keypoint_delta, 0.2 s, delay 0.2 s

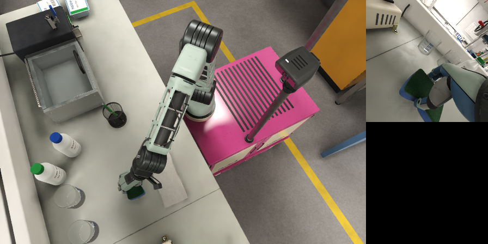R -187 968 134, 0 100 -1, -90 0 -44, 41, tips 14 10 105, 17 65 106, 3 62 106, -11 60 102, -24 59 92. Camera 1027, 1 92 39, 100 -1 0

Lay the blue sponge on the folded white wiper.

R577484520488499491512499507t499508499i500498500m500499500r500498499l500500500
